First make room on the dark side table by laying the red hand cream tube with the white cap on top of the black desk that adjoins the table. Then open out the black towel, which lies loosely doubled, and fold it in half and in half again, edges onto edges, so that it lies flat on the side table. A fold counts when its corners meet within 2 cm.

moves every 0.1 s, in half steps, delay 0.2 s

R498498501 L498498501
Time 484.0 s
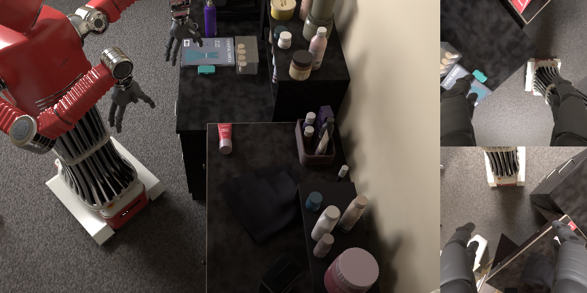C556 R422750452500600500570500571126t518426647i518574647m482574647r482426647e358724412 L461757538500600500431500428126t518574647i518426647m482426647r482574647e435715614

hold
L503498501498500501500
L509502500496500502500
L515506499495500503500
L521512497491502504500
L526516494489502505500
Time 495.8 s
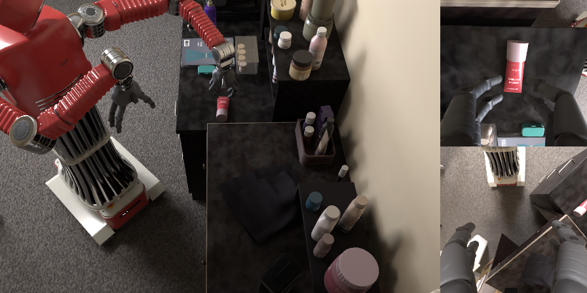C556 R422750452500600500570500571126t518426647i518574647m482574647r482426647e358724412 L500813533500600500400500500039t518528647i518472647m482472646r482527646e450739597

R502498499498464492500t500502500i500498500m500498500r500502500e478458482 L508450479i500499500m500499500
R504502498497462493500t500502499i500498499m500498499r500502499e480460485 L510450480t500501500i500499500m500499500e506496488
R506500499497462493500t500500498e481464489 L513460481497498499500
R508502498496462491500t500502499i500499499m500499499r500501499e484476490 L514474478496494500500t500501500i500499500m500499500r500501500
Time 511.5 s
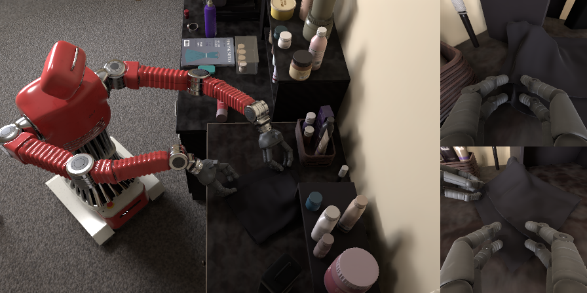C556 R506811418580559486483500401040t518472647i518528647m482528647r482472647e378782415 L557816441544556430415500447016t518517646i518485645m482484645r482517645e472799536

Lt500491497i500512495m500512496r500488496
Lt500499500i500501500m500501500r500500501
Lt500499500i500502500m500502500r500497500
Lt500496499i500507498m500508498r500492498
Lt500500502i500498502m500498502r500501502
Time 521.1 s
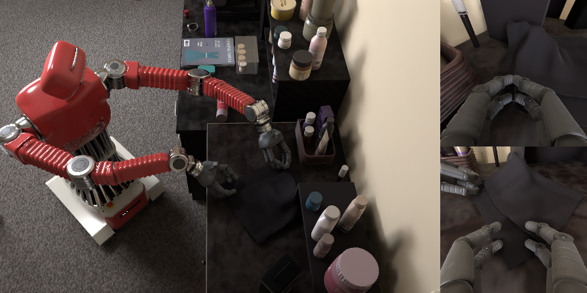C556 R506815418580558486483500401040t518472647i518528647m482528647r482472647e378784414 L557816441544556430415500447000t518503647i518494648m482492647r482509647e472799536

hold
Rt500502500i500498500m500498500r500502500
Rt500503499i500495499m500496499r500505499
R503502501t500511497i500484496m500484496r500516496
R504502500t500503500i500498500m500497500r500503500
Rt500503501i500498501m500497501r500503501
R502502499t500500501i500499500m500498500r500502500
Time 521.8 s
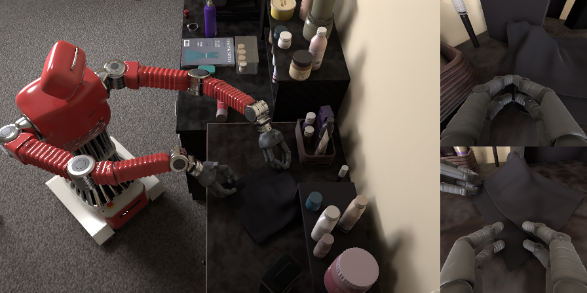C556 R507815418580559486483500401025t518479645i518520645m482521645r482479645e378784415 L557816441544556430415500447000t518503647i518494648m482492647r482509647e472799536

R504502500t500510497i500484495m500486496r500515496
R504502500t500502500i500499501m500500501r500501501
R504502500t500503501i500499502m500499502r500502502
Rt500501502i500502503m500501503r500500502
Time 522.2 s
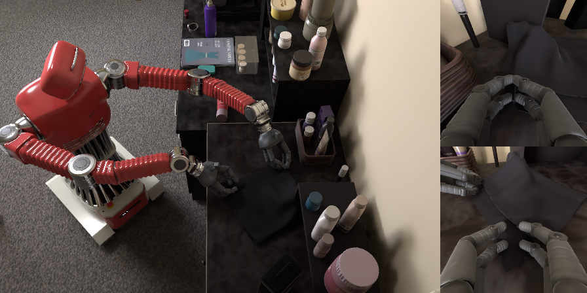C556 R507815418580559486483500401014t518483645i518513644m482515644r482485644e379784416 L557816441544556430415500447000t518503647i518494648m482492647r482509647e472799536

R502502499t500503501i500497501m500498502r500502501
R504502498t500505500i500495500m500497501r500504501
Rt500505500i500496500m500496500r500504500
R504502500t500505498i500493497m500493497r500507497
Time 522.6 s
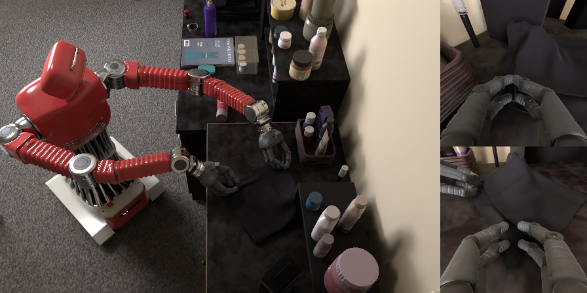C556 R508815418580559486483500401013t518485647i518514647m482514646r482485646e379784417 L557816441544556430415500447000t518503647i518494648m482492647r482509647e472799536

Rt500501500i500499500m500499500r500502500
R504502500t500503500i500497500m500496500r500504500
Rt500503501i500498501r500502501
Rt500504501i500496501m500497501r500504501
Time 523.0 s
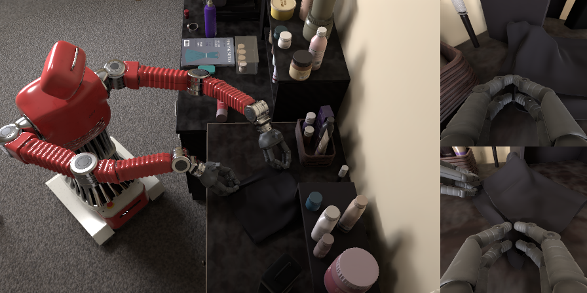C556 R509815417580559486483500401003t518490646i518509646m482511646r482489646e380785418 L557816441544556430415500447000t518503647i518494648m482492647r482509647e472799536

Rt500505500i500496500m500495500r500505500
Rt500505500i500495500m500495500r500505500
Rt500506499i500494499m500493499r500507499
Rt500506499i500493499m500498499r500502499
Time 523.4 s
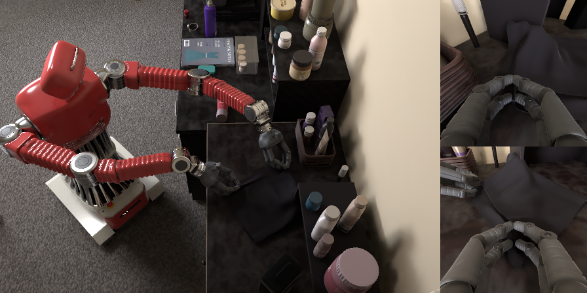C556 R509815417580559486483500401000t518494647i518507647m482510647r482491647e380785418 L557816441544556430415500447000t518503647i518494648m482492647r482509647e472799536

Rt500508496i500489495m500489495r500511495
R500504500t500517491i500476487m500475487r500524487
Rt500525484i500465476m500464478r500535478
Rt500526483i500463474m500462475r500537475
Rm500463476r500537476
Rt500525484m500464476r500536476
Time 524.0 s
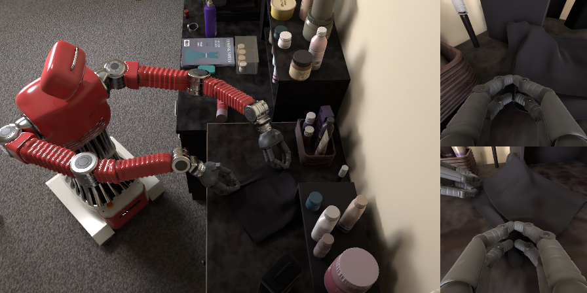C556 R509815417580559486483500401000t518496647i518506648m482508647r482492647e380785418 L557816441544556430415500447000t518503647i518494648m482492647r482509647e472799536

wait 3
R501502502 L500502500
R500494504 L499494503
R499484507 L499484507
R493472519 L495472518
R486462531 L486460527
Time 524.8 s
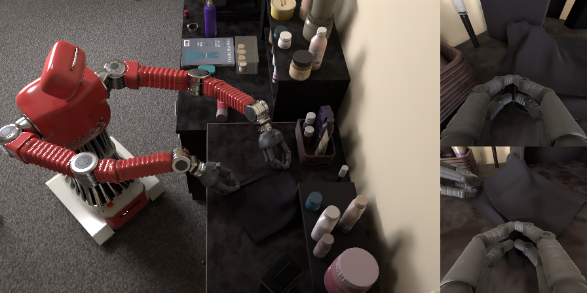C556 R509815417580559486483500401000t518497647i518506647m482508647r482493647e380784418 L557815441544556430415500447000t518503647i518494648m482492647r482509647e472799536

R484460532 L484460532
R486462531 L486464531
R487464533 L485466534
R484464532 L486464535
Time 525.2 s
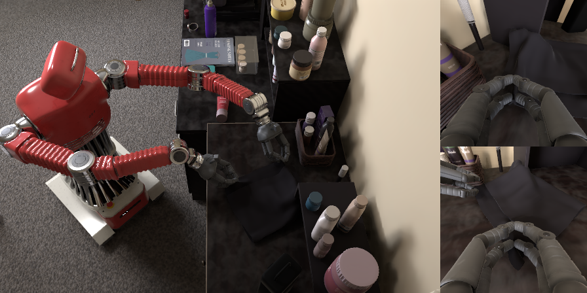C556 R507808423580559486483500401000t518497647i518506647m482508647r482493647e379780417 L555809446544556430415501447000t518503647i518494648m482492647r482509647e473797542

R488476521 L490474529r500464477
R495488509
R499498503 L499496507501500502500
hold
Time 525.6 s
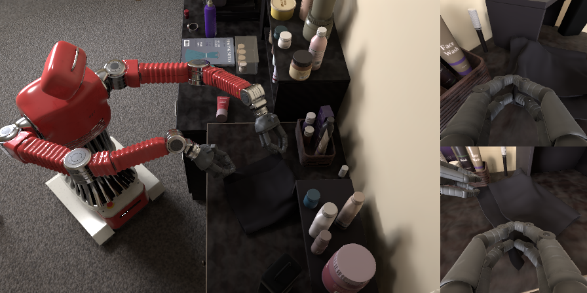C556 R504802428580559486483500401000t518497647i518506647m482508647r482493647e378775417 L553803451544556430415501447000t518503647i518494648m482494647r482509647e473795548

hold
hold
L497498504
hold
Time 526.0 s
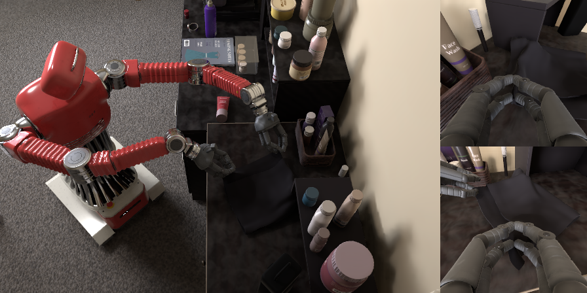C556 R504802428580559486483500401000t518497647i518506647m482508647r482493647e378775417 L553803451544556430415500447000t518503647i518494648m482494647r482509647e473795548

hold
hold
hold
hold
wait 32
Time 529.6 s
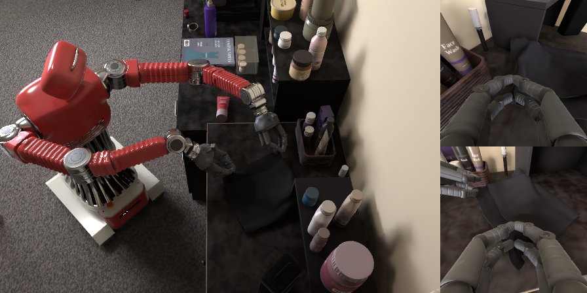C556 R504802428580559486483500401000t518497647i518506647m482508647r482493647e378775417 L553803451544556430415500447000t518503647i518494648m482494647r482509647e473795548

hold
hold
hold
hold
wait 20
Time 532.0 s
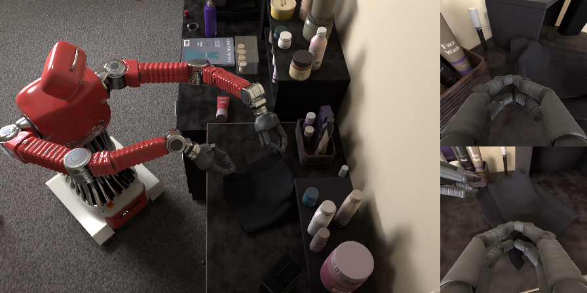C556 R504802428580559486483500401000t518497647i518506647m482508647r482493647e378775417 L553803451544556430415500447000t518503647i518494648m482494647r482509647e473795548

hold
hold
hold
hold
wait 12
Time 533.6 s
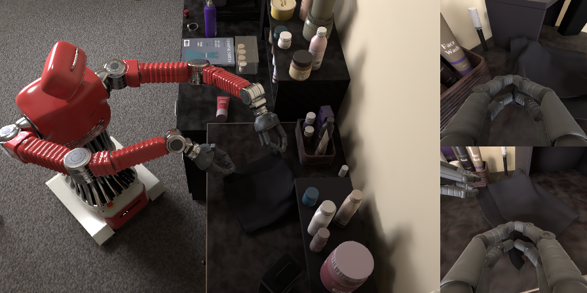C556 R504802428580559486483500401000t518497647i518506647m482508647r482493647e378775417 L553803451544556430415500447000t518503647i518494648m482494647r482509647e473795548

hold
hold
hold
hold
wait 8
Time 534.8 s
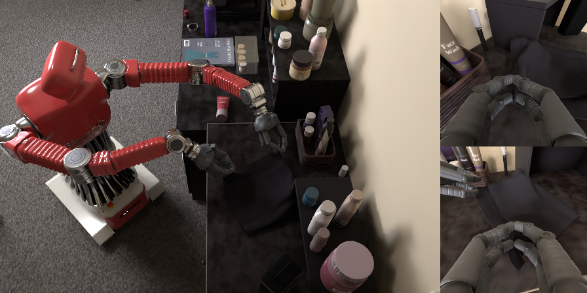C556 R504802428580559486483500401000t518497647i518506647m482508647r482493647e378775417 L553803451544556430415500447000t518503647i518494648m482494647r482509647e473795548

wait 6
L499498503
L497508499
L497522493
L499530489
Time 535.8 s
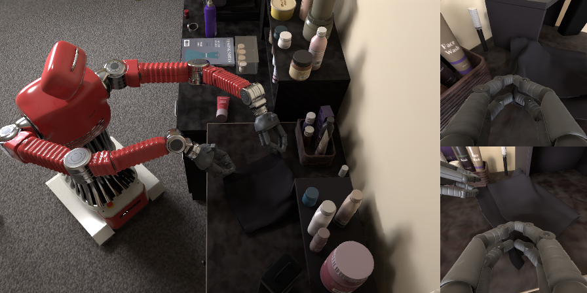C556 R504802428580559486483500401000t518497647i518506647m482508647r482493647e378775417 L553803451544556430415500447000t518503647i518494648m482494647r482509647e473795548

L498530487
L498528490
L497524495
L498520496
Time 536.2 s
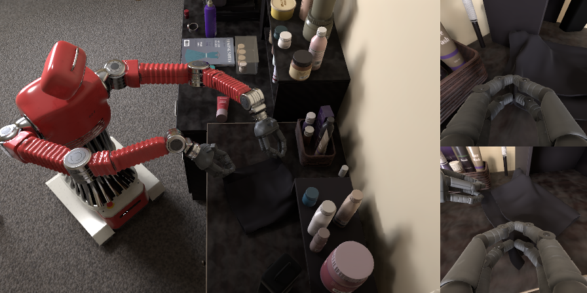C556 R504802428580559486483500401000t518497647i518506647m482508647r482493647e378775417 L553809449544556430415500447000t518503647i518494648m482493647r482509647e473798547

L497518499i500538474m500535477r500465478
L498510501t500484490i500528482m500526484r500473485
Lt500499497i500508494m500507495r500491495
Lt500510499i500493498m500493499r500505499
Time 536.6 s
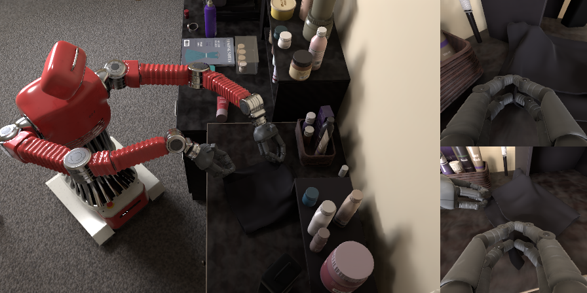C556 R504802428580559486483500401000t518497647i518506647m482508647r482493647e378775417 L553815448544556430415500447000t518503647i518494648m482493647r482509647e472800548

Lt500510500i500490499m500492499r500507500
Lm500492500r500507501
Lr500506501
Lm500495501
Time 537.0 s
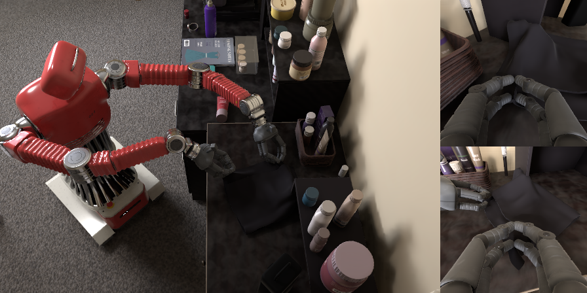C556 R504802428580559486483500401000t518497647i518506647m482508647r482493647e378775417 L553815448544556430415500447004t518511646i518491646m482489646r482512646e472800548

Lt500502500i500498500m500495500r500505500
Lt500506500i500495500m500492500r500509500
Lt500507500i500493500m500491500r500511500
Lm500492500r500510500
